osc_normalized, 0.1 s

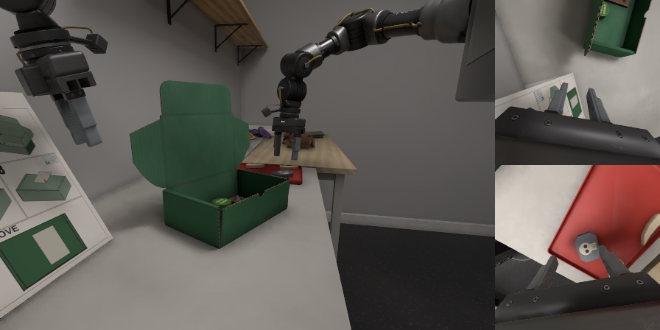R 549 -305 886, 2 9 -100, 89 -45 -2, 77. L 663 285 996, -7 -26 -96, -99 16 3, 36. Base. Camera 226 539 1052, 47 -85 -22, -87 -49 1

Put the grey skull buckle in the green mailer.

[0.012, -0.026, -0.085, -0.003, 0.004, 0.039, -0.41, 0.000, 0.000, 0.000, 0.000, 0.000, 0.000, 0.34, 0.000, 0.000, 0.000]
